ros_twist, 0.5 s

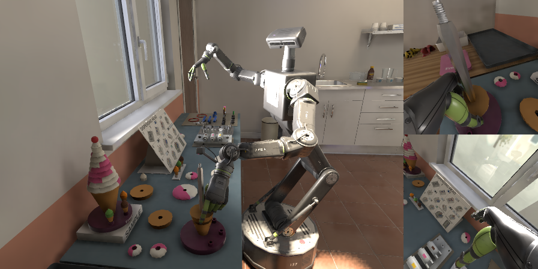R 472 -344 442, -1 18 -98, 100 10 1, 96, tips 15 -12 123, 21 106 124, 4 106 125, -13 107 122, -28 104 102. L 575 595 113, 42 -8 -90, -17 -98 1, 53, tips 15 -1 125, 15 -92 126, 6 -45 63, -10 -43 56, -22 -41 51. Base. Camera 634 1272 648, -9 -93 -35, -99 11 -4

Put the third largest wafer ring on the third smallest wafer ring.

right_twist: {linear: {x: 0.000, y: 0.000, z: 0.000}, angular: {x: 0.00, y: 0.00, z: 0.00}}
right_gripper: {position: 0.096}
right_thumb: {thumb_x: 0.000, thumb_y: 0.000, thumb_z: 0.000}
right_index: {index_x: 0.000, index_y: 0.000, index_z: 0.000}
right_middle: {middle_x: 0.000, middle_y: 0.000, middle_z: 0.000}
right_ring: {ring_x: 0.000, ring_y: 0.000, ring_z: 0.000}
right_little: {little_x: 0.000, little_y: 0.000, little_z: 0.000}
left_twist: {linear: {x: 0.001, y: 0.001, z: -0.019}, angular: {x: 0.00, y: 0.00, z: 0.00}}
left_gripper: {position: 0.039}
left_thumb: {thumb_x: -0.002, thumb_y: 0.021, thumb_z: -0.002}
left_index: {index_x: -0.002, index_y: -0.020, index_z: -0.002}
left_middle: {middle_x: 0.000, middle_y: 0.000, middle_z: 0.000}
left_ring: {ring_x: 0.000, ring_y: 0.000, ring_z: 0.000}
left_little: {little_x: 0.000, little_y: 0.000, little_z: 0.000}
cmd_vel: {linear: {x: 0.000, y: 0.000}, angular: {z: 0.000}}
